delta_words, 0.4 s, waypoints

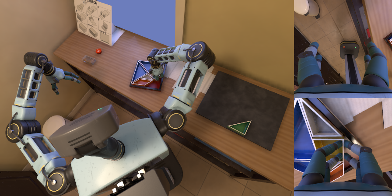R -64 919 580, -1 100 2, 51 2 -86, 0, tips 18 -6 130, 19 7 130, -19 7 131, -19 -7 131. L -560 694 433, 0 100 0, 88 0 47, 112, tips 19 66 131, 19 -66 131, -19 -66 131, -19 66 131. Base. Camera 963, -13 90 42, 99 15 0

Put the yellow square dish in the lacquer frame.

R left 1 down 4 tipaway 0 open 1t500527481i500459463m500458462r500542462 L left 1 tipaway 0 B500500500
